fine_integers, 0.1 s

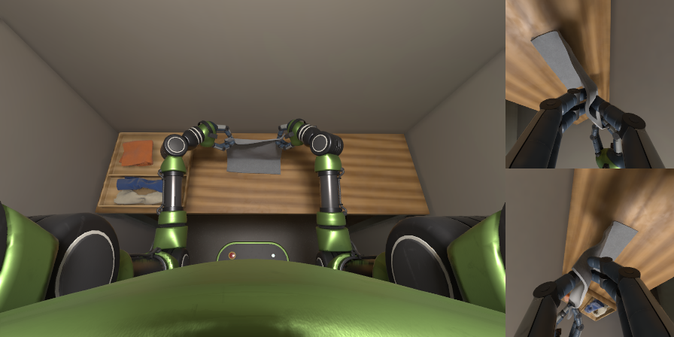R 536 -107 190, 27 38 -88, -84 -36 -41, 0, tips 0 -8 146, 12 5 147, -12 4 148. L 536 90 190, 23 -62 -75, 84 -26 48, 0, tips 0 8 146, 12 -4 147, -12 -4 146. Base. Head 0 66. Camera 93 0 918, 41 0 -91, 0 -100 0
53649,-10733,19040,-22533,14083,-359,0,0,-820,14551,1151,501,14709,-1151,381,14759,53643,8953,18961,20549,12967,-1819,0,0,769,14570,1152,-446,14712,-1152,-372,14642,0,0,0,9,11495

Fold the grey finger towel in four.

55766,-10727,17068,-22524,14082,-400,0,0,2059,12741,1152,-1815,13352,-1152,-2121,13283,55761,8961,17086,20540,12992,-1771,0,0,-2169,12744,1151,1944,13343,-1151,1747,13429,1,-13,-3,20,11493
